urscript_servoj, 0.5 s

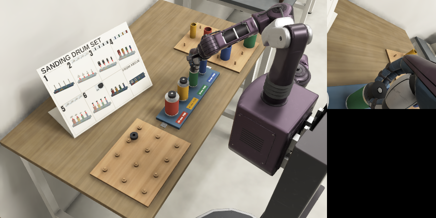R joints 97 61 -116 118 46 -74 101, 489 -268 118, 0 2 -100, 85 -53 -1, 24, tips 12 21 104, 20 58 105, 5 58 105, -8 36 47, -18 35 43. Torso joints 733. Base. Camera -155 659 1107, 44 -50 -74, -75 -66 0
servoj([1.6994, 1.0593, -2.0214, 2.0567, 0.8000, -1.2927, 1.7644])
rq_move(178)
set_thumb([0.012, 0.021, 0.104])
set_index([0.020, 0.058, 0.105])
set_middle([0.005, 0.058, 0.105])
set_ring([-0.008, 0.036, 0.047])
set_little([-0.018, 0.035, 0.043])
set_torso([0.733])
set_base([0.000, 0.000, 0.0000])

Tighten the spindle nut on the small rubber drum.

servoj([1.9012, 0.8173, -2.3024, 1.9597, 1.0423, -1.4076, 2.2565])
rq_move(226)
set_thumb([0.016, 0.041, 0.098])
set_index([0.019, 0.048, 0.103])
set_middle([0.005, 0.050, 0.102])
set_torso([0.731])
